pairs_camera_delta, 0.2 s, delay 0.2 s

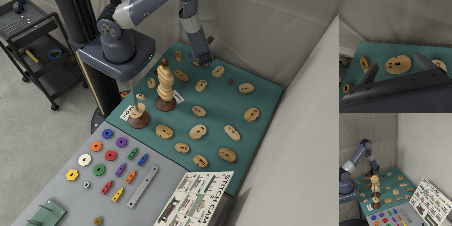R 172 -301 1282, 9 -22 97, 99 12 -7, 102. Base. Camera 986, 1 -53 -85

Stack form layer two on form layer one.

position x=+0 y=+2 z=+4 rotation rx=-0.1 ry=+0.1 rz=+0.1 | base forward=+0 left=+0 turn_left=+0.0
